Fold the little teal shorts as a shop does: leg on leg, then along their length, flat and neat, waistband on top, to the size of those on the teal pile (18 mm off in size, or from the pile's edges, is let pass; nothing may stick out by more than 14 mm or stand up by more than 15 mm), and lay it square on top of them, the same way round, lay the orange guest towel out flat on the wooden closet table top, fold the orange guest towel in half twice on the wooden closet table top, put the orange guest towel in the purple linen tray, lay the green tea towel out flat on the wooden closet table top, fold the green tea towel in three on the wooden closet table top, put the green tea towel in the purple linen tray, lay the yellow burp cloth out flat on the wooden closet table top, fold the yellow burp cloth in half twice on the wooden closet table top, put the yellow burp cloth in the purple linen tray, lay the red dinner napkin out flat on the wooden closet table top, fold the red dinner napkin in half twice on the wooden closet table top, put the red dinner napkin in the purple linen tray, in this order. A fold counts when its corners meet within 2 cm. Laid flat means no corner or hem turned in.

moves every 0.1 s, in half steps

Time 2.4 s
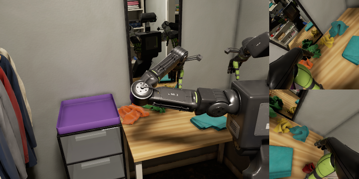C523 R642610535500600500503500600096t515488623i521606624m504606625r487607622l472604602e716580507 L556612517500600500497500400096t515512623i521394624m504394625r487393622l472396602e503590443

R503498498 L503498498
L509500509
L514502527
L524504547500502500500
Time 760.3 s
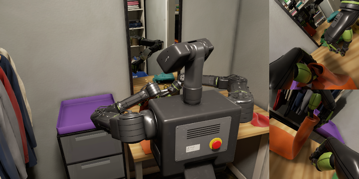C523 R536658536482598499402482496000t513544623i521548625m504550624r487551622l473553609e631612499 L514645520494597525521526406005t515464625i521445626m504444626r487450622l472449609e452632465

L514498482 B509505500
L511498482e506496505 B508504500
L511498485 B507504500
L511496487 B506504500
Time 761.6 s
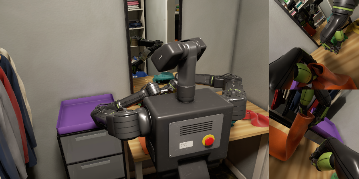C523 R532658541482598499402482496000t513544623i521548625m504550624r487551622l473553609e626612504 L514645520494597525521526406005t515464625i521445626m504444626r487450622l472449609e451632472

hold
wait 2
R512496499 L500498500
R527494503 L498498504497500500500
R543494508 L499500508
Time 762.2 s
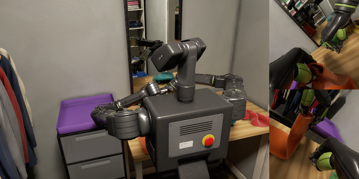C523 R535657541482598500402482496000t513544623i521548625m504550624r487551622l473553609e628612503 L514645521494597524521525405005t515464625i521445626m504444626r487450622l472449609e451632472

R551496509 L497502512496500498500
R551496512 L496506515496500498500
R548494512 L494508519496500498500
R544494513 L494510522496500498500
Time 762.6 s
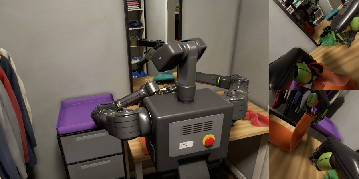C523 R546657544482598499402482496000t513544623i521548625m504550624r487551622l473553609e634613500 L513647524495598521521522405005t515464625i521445626m504444626r487450622l472449609e451632472

R539494513e514494492 L494512522494500499500
R539494513 L494516526494500499500
R538492514 L494520529493500498500
R537494513 L494526532493500498500
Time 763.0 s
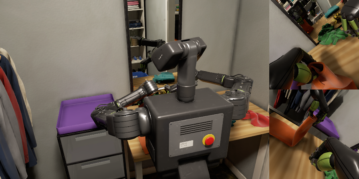C523 R555656548482598499402482496000t513544623i521548625m504550624r487551622l473553609e638612498 L512651530496599516522517404005t515464625i521445626m504444626r487450622l472449609e451633472

R534494512 L492528533493500498500
R530494510 L490532534492500499500
R522494506 L492534536493500498500
R511496502 L492534536493500498500
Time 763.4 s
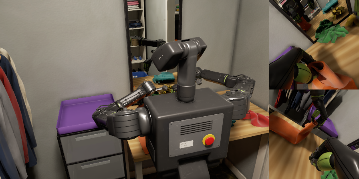C523 R561655550482598499402482496000t513544623i521548625m504550624r487551622l473553609e640612496 L511658538498599510522511403005t515464625i521445626m504444626r487450622l472449609e453635472

R503498500 L490532534493500498500
L493530535494500499500
L495530534494500499500
L495532534494500499500
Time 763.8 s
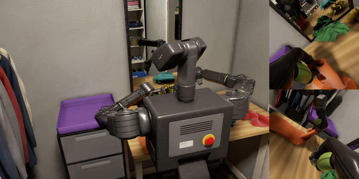C523 R562655551482598499402482496000t513544623i521548625m504550624r487551622l473553609e640612496 L509665546499600505522505403005t515464625i521445626m504444626r487450622l472449609e456636473

L494532532493500498500e513498508
L492532530495500496500
L492528530496500498500
L493528528496500498500
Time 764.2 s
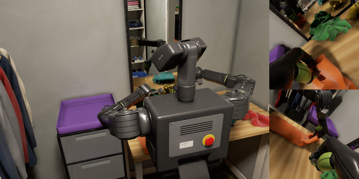C523 R562655551482598499402482496000t513544623i521548625m504550624r487551622l473553609e640612496 L508673553500600500522500402004t515464625i521445626m504444626r487450622l472449609e459636475

L494528526497500500500
L494530526497500500500
L492530526
L493530525499500498500
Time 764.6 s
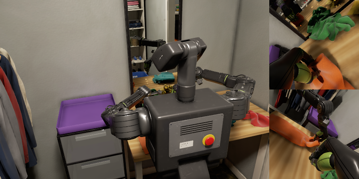C523 R562655551482598499402482496000t513544623i521548625m504550624r487551622l473553609e640612496 L507680559501600497522497402004t515464625i521445626m504444626r487450622l472449609e464637476

L492530523
L495524521499500498500
L496518518498500501500t500498500
L498508514t500499500i500500499m500500499r500497500l500497500
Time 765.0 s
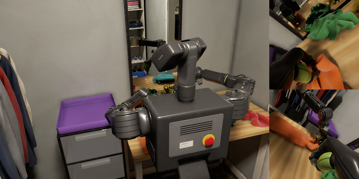C523 R562655551482598499402482496000t513544623i521548625m504550624r487551622l473553609e640612496 L506686564501600495521495402005t515464625i521445626m504444626r487450622l472449609e468637478

L497502510500500500500t500502500i500496500m500497500r500493500l499491500
L498498507t500510500i500488500m500488500r500483500l499484500
L498496504t500504500i499495500m500495500r500490500l500491500
L497496502503500500500t500514500i499486500m500487500r501489499l501484500
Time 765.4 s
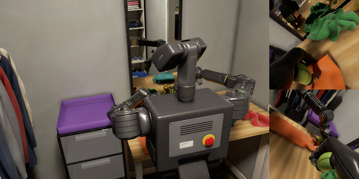C523 R562655551482598499402482496000t513544623i521548625m504550624r487551622l473553609e640612496 L506686566501600495521495402019t515470625i521436626m504436626r487437622l472436610e470636478

L498494501t500512500i500488500m500489500r501487500l501487500
L497496500r500488500
Lm500495500l500495499
hold
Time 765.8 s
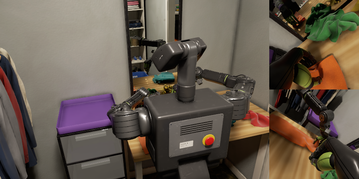C523 R562655551482598499402482496000t513544623i521548625m504550624r487551622l473553609e640612496 L506686567501600496521496402042t515481625i521425626m504425626r487425622l473423609e470636478

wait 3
R498496497
L498496497
R498496497
hold
hold
L497494500503500500500t500504500i500496500m500496500r500496500l500496500
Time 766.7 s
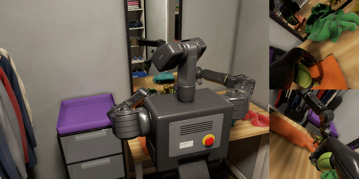C523 R562655551482598499402482496000t513544623i521549625m504550624r487551622l473553609e640612496 L506686567501600496521496402043t515482625i521424626m504424626r487424622l472422609e470636478

L495488504504502499500
L495478506506504501500
L494466509506506501500
L497456510508506501500
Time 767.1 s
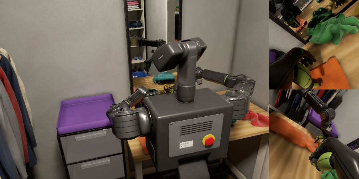C523 R562655551482598499402482496000t513544623i521549625m504550624r487551622l473553609e640612496 L505682569500600500519500402050t515485625i521421626m504420626r487420622l473418609e469635479

L496450508508506501500
L496448505506506501500
Ri499495498 L496450505506506501500i500501500m500501500l500501500e489476505
R498498497t503509497i499496498m500499499r500501500l500501500 L497460502506510501500e485480503
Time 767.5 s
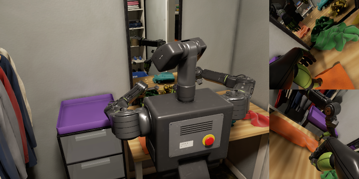C523 R562655551482598499402482496000t513544623i521549625m504550624r487551622l473553609e640612496 L505671571499600505514505401050t515486625i521421626m504420626r487420622l473418609e466631480

R498498497502502499500t502499500i500503500m500504501r500505500l500505500e498494501 L496468495503516500500t500499500r500501500e484488499
R493498498503502500500t502492501i500509500m500508500r500508500 L499472481500524500500e475494493
R489498498504502499500i500508500m500507501r500506500l500506500 L496474468500528500500t500498500i500502500m500501500l500501500
R485502496504502499500t502490501i500509500m500508500r500507500l500506500 L494476455498528501500t500499500i500501500
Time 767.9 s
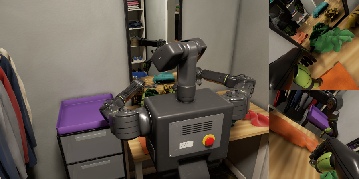C523 R561655551483598501402483497002t515538624i521554625m504556625r487558622l473558609e640612496 L504665568500600506498506400048t515485625i521422626m504421626r487421622l473419609e460629478

R482498496506502501500t500494500i500507500l500506500 L496476444496530501500t500498500i500501500r500501500l500501500
R478500494t500493500i500508500m500507500r500506500l500507500 L496480434496530501500t500499500m500501500
R475500496503502500500r500505500l500506500 L498482427497530500500t500498500i500502500r500501500l500501500
R472502498504502499500t500494500i500506500m500506500r500506500l500506500 L497484421497530500500t500500499i500501500r500501500
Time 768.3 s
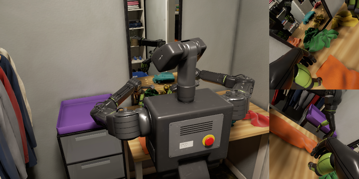C523 R556656550482598504402482497019t515530624i521564625m504564625r487564622l473566609e639612497 L504661555500600505476504403046t515483625i521423626m504422626r487422622l473420609e449630472

R472502498504502499500t500494500i500505500m500505500r500505500l500505500 L496484416496530501500t500498500i500502500m500501500r500501500l500501500
R469502498504502499500t500494500i500506500m500506500r500505500l500506500 L496486414496530501500t499500500i500500499e451498464
R469502498506502501500t500495500i500505500m500505500r500505500l500505500 L497486415496530501500t500499500i500501500r500501500l500502500e454496464
R470502497506502501500t500495500i500505500m500505500r500505500l500505500 L497490418494530499500m500501500r500501500e460498465
